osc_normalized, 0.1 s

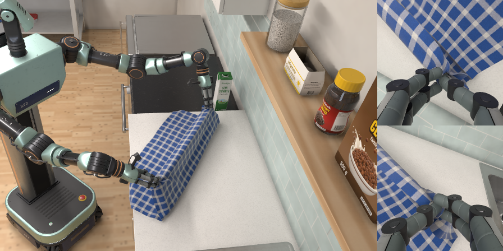R 796 7 1060, 61 61 -50, 79 -52 33, 0, tips 0 -6 146, 12 0 145, -12 5 147. L 687 524 1053, 45 -22 -87, -65 59 -48, 0, tips 0 7 146, 12 -5 147, -12 -4 148. Camera 1348 -702 2194, -38 62 -68, 80 59 9

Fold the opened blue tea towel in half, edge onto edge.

[-0.067, -0.015, -0.046, 0.031, 0.030, 0.018, 1.00, 0.000, 0.000, 0.000, 0.000, 0.000, 0.000, 0.000, 0.000, 0.000, -0.059, -0.008, -0.037, -0.041, 0.031, -0.008, 1.00, 0.000, 0.000, 0.000, 0.000, 0.000, 0.000, 0.000, 0.000, 0.000]
